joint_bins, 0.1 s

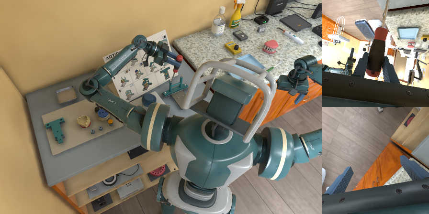R joints -23 128 32 114 -56 80 -141, 384 -290 288, 0 0 -100, 0 100 0, 110. L joints 87 73 -72 104 -41 64 126, 452 212 334, 17 -86 -49, 98 19 0, 32. Torso joints 465. Base. Camera -407 80 1119, 58 15 -80, 25 -97 1

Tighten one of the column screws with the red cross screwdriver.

128 128 128 128 128 128 128 255 107 120 129 117 148 126 93 62 128 128 128 128
